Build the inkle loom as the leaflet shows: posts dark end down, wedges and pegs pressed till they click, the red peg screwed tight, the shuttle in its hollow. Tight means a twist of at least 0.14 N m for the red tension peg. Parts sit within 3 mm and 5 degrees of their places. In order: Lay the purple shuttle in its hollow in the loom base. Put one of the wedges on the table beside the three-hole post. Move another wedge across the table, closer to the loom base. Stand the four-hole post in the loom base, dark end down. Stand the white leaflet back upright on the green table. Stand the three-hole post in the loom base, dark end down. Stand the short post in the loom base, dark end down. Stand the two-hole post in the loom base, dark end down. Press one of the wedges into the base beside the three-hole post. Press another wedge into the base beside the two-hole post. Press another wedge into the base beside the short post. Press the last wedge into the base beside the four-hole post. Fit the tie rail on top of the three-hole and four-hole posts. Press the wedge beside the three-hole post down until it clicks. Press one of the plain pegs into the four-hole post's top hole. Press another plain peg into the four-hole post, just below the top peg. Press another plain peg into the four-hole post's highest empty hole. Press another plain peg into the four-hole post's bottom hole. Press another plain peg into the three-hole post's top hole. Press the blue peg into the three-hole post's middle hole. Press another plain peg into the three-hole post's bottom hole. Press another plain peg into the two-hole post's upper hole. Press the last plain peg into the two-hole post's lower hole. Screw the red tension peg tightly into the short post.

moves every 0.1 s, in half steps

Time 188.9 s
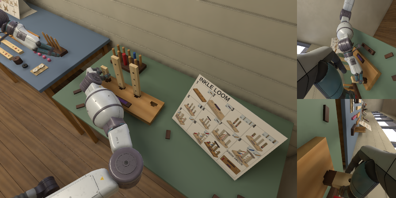C553 R426689439546555569417499556022t521529653i523586655m509556579e477653289 L371639431544582537426510566037t521481653i521403655m509446593e231637400

hold
hold
R497500499
hold
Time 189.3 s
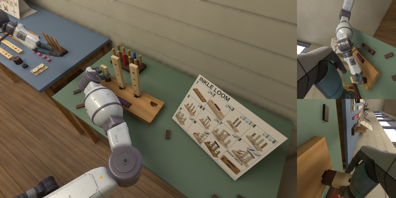C553 R426688439547555569417501556022t522528653i523586655m509556579e476652290 L371639431544582537426510566037t521481653i521403655m509446593e231637400

hold
hold
R500500500499500503500
R504500499498498505500
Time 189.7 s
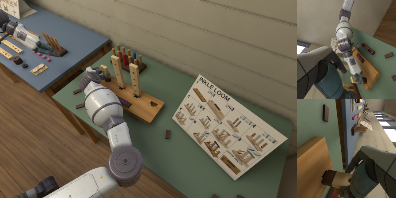C553 R426688439547555569417501556022t522528653i523586655m509556579e476651290 L371639431544582537426510566037t521481653i521403655m509446593e231637400

R504502500498500505500
R502504499499504503500
R498508501
R500510500500498500500
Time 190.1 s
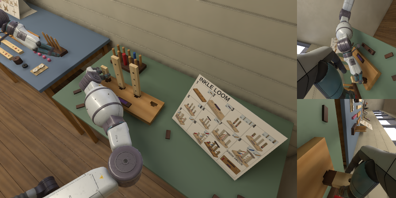C553 R426689439547557567418500557022t522528653i523586654m509556579e476651290 L371639431544582537426510566037t521481653i521403655m509446593e231637400

R503512501
R503512501
R500512500
R500510500
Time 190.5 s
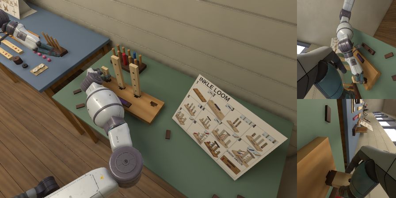C553 R427691439546557568417500556022t522528653i523586654m509556579e477652289 L371639431544582537426510566037t521481653i521403655m509446593e231637400

R500510500
R501512502
R501512502
R501510502
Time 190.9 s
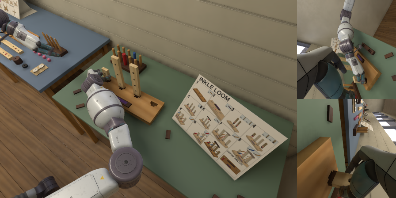C553 R427693439546557568417500556022t522528653i523586654m509556579e476654289 L371639431544582537426510566037t521481653i521403655m509446593e231637400

R500510500
R501512502
hold
hold
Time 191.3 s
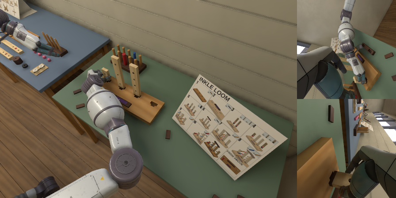C553 R426694439546557568417500556022t521529653i523586654m509556579e476655289 L371639431544582537426510566037t521481653i521403655m509446593e231637400

R501500502500500500500
hold
hold
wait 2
R501502502
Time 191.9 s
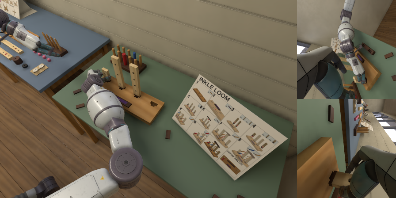C553 R426693439546557568417500556022t522528653i523587655m509556579e476655289 L371639431544582537426510566037t521481653i521403655m509446593e231637400

Rt503516497i502485497
Rt500503500i500497500
Rt500499500i500501500
hold
Rt501500500i500501500
Rt501500500
Rt501496500i500504500
Rt500492500i499508500m500499506
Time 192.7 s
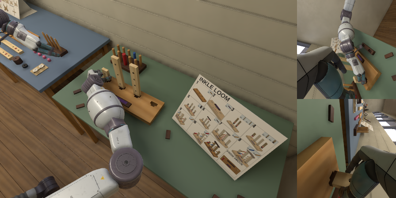C553 R427694439546557568417500556026t522526653i523589655m509556579e476655289 L371639431544582537426510566037t521481653i521403655m509446593e231637400

Rt500491500i499509500m500500507
Rt499495500i499505500m500500507
Rm500500507
Rm500499506
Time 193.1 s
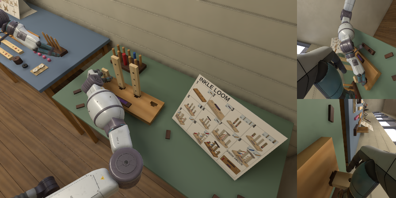C553 R427694439546557568417500556038t522518653i522597655m509556586e476655289 L371639431544582537426510566037t521481653i521403655m509446593e231637400

Rm500499505
Rm500499503
hold
hold
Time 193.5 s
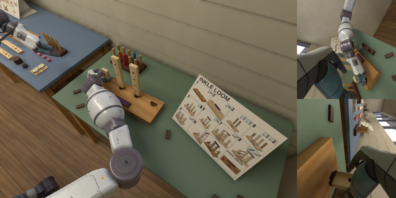C553 R427694439546557568417500556037t521518653i522597655m509554593e476655289 L371639431544582537426510566037t521481653i521403655m509446593e231637400

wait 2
R491488486i500501500
R484476470499500503500
R492468443498502505500
R512468425495506508500
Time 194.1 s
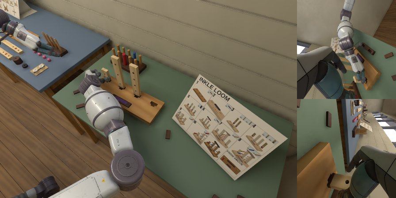C553 R424691435545558568417499556037t521518653i522598655m509554593e479654286 L371639431544582537426510566037t521481653i521403655m509446593e231637400

R537474411490510514500
R555480407489512517500e543476415
R567488406488514519500
R572490407488514519500
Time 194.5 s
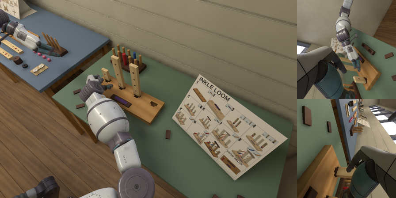C553 R432686418544565562421495561037t521518653i522598655m509554593e487651269 L371639431544582537426510566037t521481653i521403655m509446593e231637400

R575494410488514519500
R578496411488516519500e529486400
R578498413491518521500e523486402
R578498413491518521500e520488399
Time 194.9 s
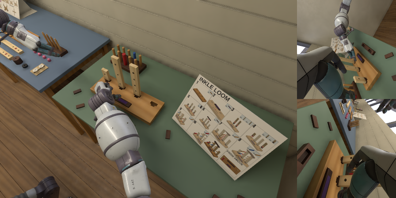C553 R446685399540575552429490570037t521518653i522598655m509554593e493649249 L371639431544582537426510566037t521481653i521403655m509446593e231637400

R581502414491518521500e515494398
R582502416493520520500e510494400
R582504418493522520500e506496402
R582504416493522520500e502496403
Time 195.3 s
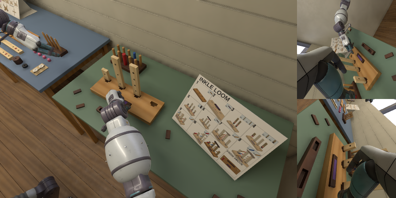C553 R462686382536583544441484579037t521518653i522598655m509554593e495648229 L371639431544582537426510566037t521481653i521403655m509446593e231637400

R582504416494520519500e498496403
R582504418494520519500e494496404
R582504418494522519500e490494412
R582506418493522520500e489494412
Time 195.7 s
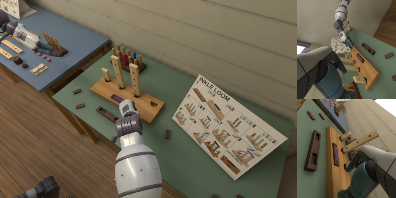C553 R480687363529589535457480588037t521518653i522598655m509554593e494647210 L371639431544582537426510566037t521481653i521403655m509446593e231637400

R582504416494522519500e485490416
R582504416494522519500
R582504416494522519500
R582506416495522521500
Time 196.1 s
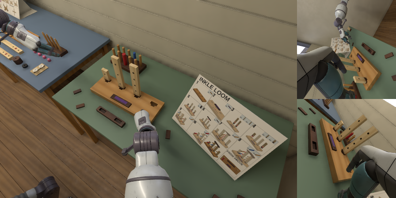C553 R496688345521594528474478594037t521518653i522598655m509554593e491646194 L371639431544582537426510566037t521481653i521403655m509446593e231637400

R580506417495522521500e479490433
R579506415494522519500
R579502415494520519500
R578504413493522520500
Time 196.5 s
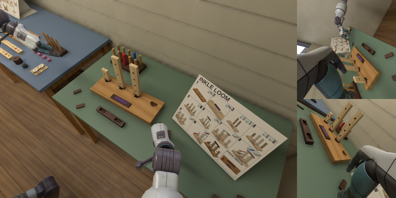C553 R510689330513596523489478597037t521518653i522598655m509554593e486645181 L371639431544582537426510566037t521481653i521403655m509446593e231637400

R580506412493522522500
R581506414494522519500e479494456
R581508414494522519500e482490462
R579508415496522518500e483490466
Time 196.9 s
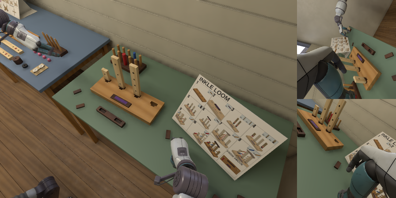C553 R528690310501598518509482598037t521518653i522598655m509554593e482644172 L371639431544582537426510566037t521481653i521403655m509446593e231637400

R579510415497522520500e485496471
R582512416497522520500e487502477
R584512415497524520500e493502486
R584514415497524520500e493500488
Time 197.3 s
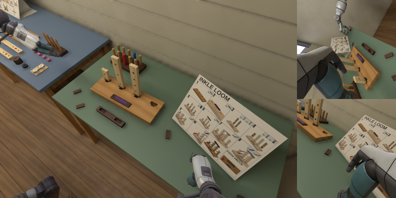C553 R541692295491598517524486596037t521518653i522598655m509554593e480644167 L371639431544582537426510566037t521481653i521403655m509446593e231637400

R584514417499522520500e495502493
R585516419500522517500e499500498
R585520419500524517500
R585518419501524519500
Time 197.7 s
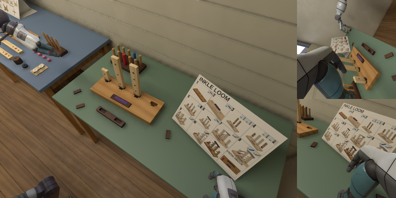C553 R560696276479596519543491590037t521518653i522598655m509554593e479644166 L371639431544582537426510566037t521481653i521403655m509446593e231637400

R583518420501524519500
R580520423501522519500
R571518433499520515500
R558516444499516513500e515504529
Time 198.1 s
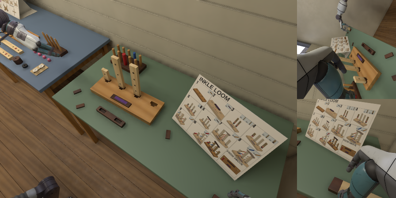C553 R575699261469592525557497582037t521518653i522598655m509554593e482647171 L371639431544582537426510566037t521481653i521403655m509446593e231637400

R543510460499512509500e510496522
R532506471500508504500
R516504485499504503500
hold
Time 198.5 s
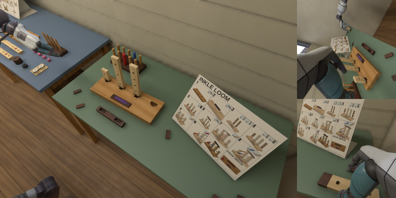C553 R582701255466590527562500578037t521518653i522598655m509554593e483647175 L371639431544582537426510566037t521481653i521403655m509446593e231637400

hold
R500500500
hold
R500504500
R501510497
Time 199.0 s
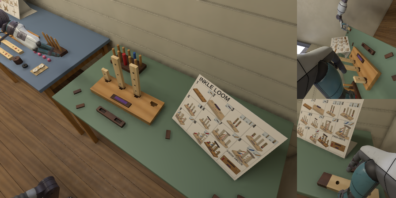C553 R582701255466590526562501578037t521518653i522598655m509554593e484647175 L371639431544582537426510566037t521481653i521403655m509446593e231637400

R503514497499502498500
R503518497
R500518496
R500520496
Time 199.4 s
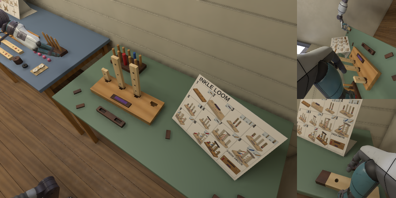C553 R582704254467591526563500578037t521518653i522598655m509554593e483648174 L371639431544582537426510566037t521481653i521403655m509446593e231637400

R501514497
R502508499
hold
hold
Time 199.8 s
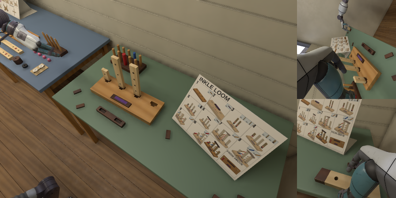C553 R583706254467591526563500578037t521518653i522598655m509554593e483649175 L371639431544582537426510566037t521481653i521403655m509446593e231637400

hold
R500502500
R500506500
R500510500502500499500
R500512500
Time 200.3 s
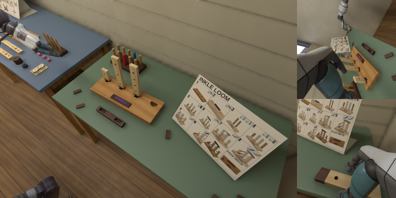C553 R583707254467591527563500578037t521518653i522598655m509554593e483649175 L371639431544582537426510566037t521481653i521403655m509446593e231637400

R500510500
R500508500
R500506500
R500506500
